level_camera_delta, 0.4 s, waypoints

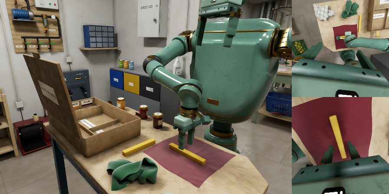R 159 385 636, -1 100 0, -74 -1 -67, 44. L 193 6 571, -13 99 -6, -39 0 92, 110. Base. Camera 438, 0 30 95, 100 -1 0

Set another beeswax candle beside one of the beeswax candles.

R475482506500527499499 L500500500 B500500500
